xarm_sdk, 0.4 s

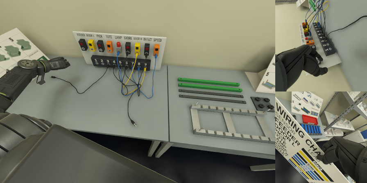R 288 -726 1273, -16 11 -98, 83 -52 -19, 0, tips 12 33 104, 17 43 105, 2 42 103, -10 41 102, -23 40 91. L 466 657 1023, 66 48 -58, -59 81 0, 14, tips 12 -21 104, 13 -58 105, 5 -36 62, -8 -34 56, -18 -33 50. Base. Head 23 54. Camera 119 27 1533, 53 23 -81, 39 -92 0
right.set_servo_cartesian([287.8, -725.8, 1272.9, -168.9, -0.4, 58.0])
right.set_gripper_position(0)
right.move_thumb(12.0, 33.5, 103.7)
right.move_index(17.1, 43.5, 104.9)
right.move_middle(2.4, 42.5, 103.5)
right.move_ring(-10.2, 40.7, 102.2)
right.move_little(-22.6, 40.5, 91.1)
left.set_servo_cartesian([465.7, 657.3, 1022.9, -179.6, 54.8, -143.6])
left.set_gripper_position(145)
left.move_thumb(12.2, -20.8, 104.4)
left.move_index(12.6, -58.2, 105.2)
left.move_middle(5.4, -36.1, 61.6)
left.move_ring(-8.5, -33.8, 55.6)
left.move_little(-17.7, -33.1, 50.3)
base.move(0.0, 0.0, 0.0)
head.move(22.9, 54.5)

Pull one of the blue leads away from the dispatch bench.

right.set_servo_cartesian([287.7, -725.6, 1273.9, -169.0, -0.4, 58.0])
right.move_thumb(12.4, 63.5, 86.7)
right.move_index(16.0, 21.4, 91.9)
right.move_middle(3.6, 36.4, 99.9)
right.move_ring(-9.4, 36.8, 100.3)
right.move_little(-22.5, 40.4, 91.0)
left.set_servo_cartesian([465.6, 657.5, 1022.7, -179.7, 54.8, -143.6])
left.set_gripper_position(143)
left.move_thumb(12.1, -20.9, 104.4)
left.move_index(12.7, -58.1, 105.3)
left.move_middle(5.4, -36.2, 61.8)
left.move_ring(-8.6, -34.0, 55.0)
left.move_little(-17.4, -33.1, 50.5)
head.move(24.0, 54.1)
